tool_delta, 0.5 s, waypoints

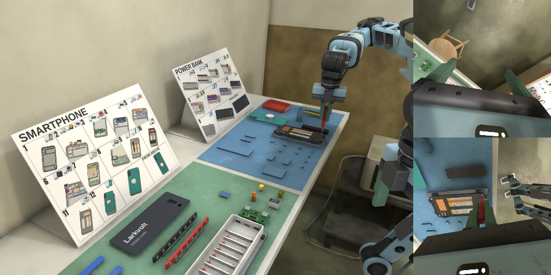R 437 502 1120, 0 100 0, 93 0 -37, 11. L 317 377 416, 0 100 0, 8 0 -100, 110. Base. Camera 1418, 0 46 89, 100 0 0

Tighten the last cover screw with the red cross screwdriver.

R500500497500500487492 L500500500 B500500500
